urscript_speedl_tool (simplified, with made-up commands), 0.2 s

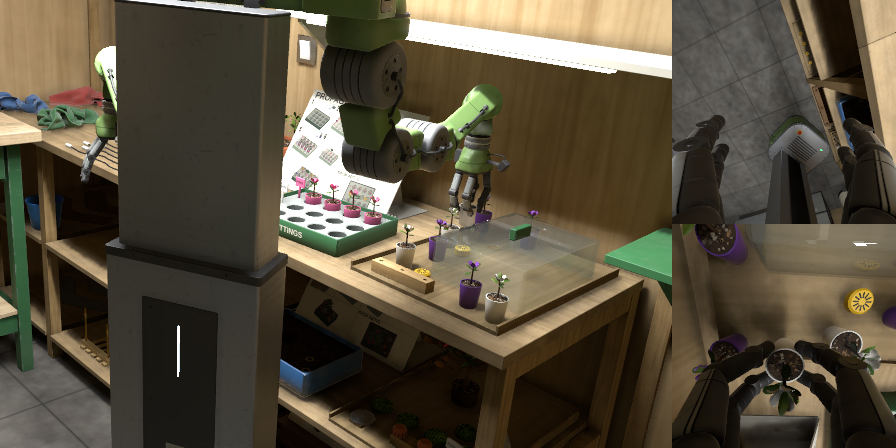R 362 546 1739, 1 100 1, -66 1 -75, 21, tips 19 -17 146, 18 19 146, -18 19 146, -18 -18 146. L -479 525 1730, 0 100 0, 94 0 35, 126, tips 18 74 147, 18 -74 147, -18 -74 147, -18 74 147. Base. Camera 1473, 3 33 94, 100 -8 0

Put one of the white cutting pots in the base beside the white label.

right: speedl(in_tool([-0.011, 0.005, -0.176, 0.00, 0.00, 0.00]), a=5)
right: rq_move(243)
right: set_thumb([0.002, 0.007, -0.001])
right: set_index([0.000, -0.008, -0.002])
right: set_middle([0.000, -0.012, -0.003])
right: set_ring([0.000, 0.008, -0.003])
left: speedl(in_tool([0.000, 0.000, 0.000, 0.00, 0.00, 0.00]), a=5)
left: rq_move(0)
left: set_thumb([0.000, 0.000, 0.000])
left: set_index([0.000, 0.000, 0.000])
left: set_middle([0.000, 0.000, 0.000])
left: set_ring([0.000, 0.000, 0.000])
set_base([0.000, 0.000, 0.00])
